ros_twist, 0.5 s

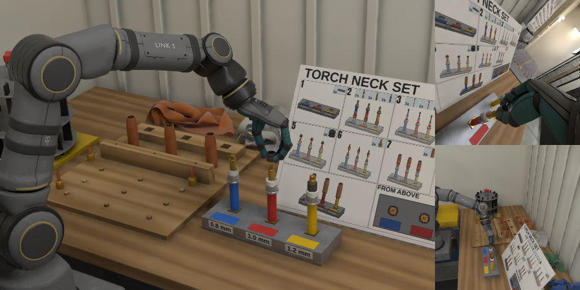R 452 -246 176, 0 0 -100, 17 -99 0, 11, tips 13 26 105, 18 50 106, 4 50 105. Base. Camera -610 -789 792, 76 47 -45, 51 -86 -5

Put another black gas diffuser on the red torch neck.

twist: {linear: {x: 0.000, y: -0.001, z: -0.035}, angular: {x: 0.00, y: 0.00, z: 0.00}}
gripper: {position: 0.000}
thumb: {thumb_x: 0.000, thumb_y: 0.000, thumb_z: 0.000}
index: {index_x: 0.000, index_y: 0.000, index_z: 0.000}
middle: {middle_x: 0.000, middle_y: 0.000, middle_z: 0.000}
cmd_vel: {linear: {x: 0.000, y: 0.000}, angular: {z: 0.000}}
